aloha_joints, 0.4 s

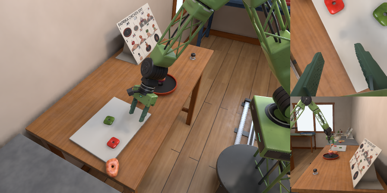R joints -12 32 119 67 21 73, 777 230 95, 26 39 -88, 83 -55 0, 58. Torso joints 605. Base. Camera 598 825 815, 16 -71 -69, -98 -21 -1
[-0.203, 0.556, 2.077, 1.176, 0.370, 1.269, 0.55, 0.605, 0.000, 0.000, 0.000]

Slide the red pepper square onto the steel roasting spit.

[-0.278, 0.664, 1.889, 0.961, 0.439, 1.426, 0.55, 0.605, 0.000, 0.000, 0.000]
